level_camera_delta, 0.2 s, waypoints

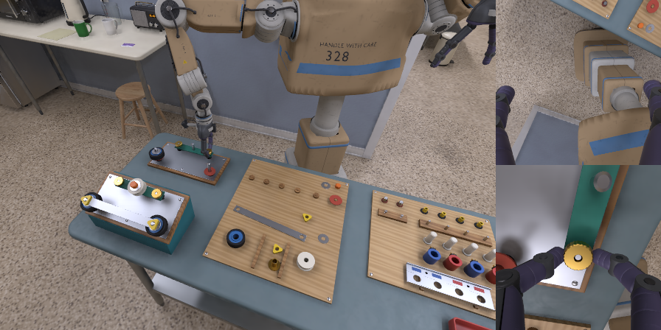R -155 721 793, 0 100 0, 16 0 99, 24, tips 0 -21 146, 0 20 146. L 574 312 702, 0 100 0, -99 0 -11, 126, tips 0 75 146, 0 -74 147. Base. Camera 1653, 0 71 70, 100 0 0

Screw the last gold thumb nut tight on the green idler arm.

R500500501500548500485t500509498i500488496 L500500500 B500500500
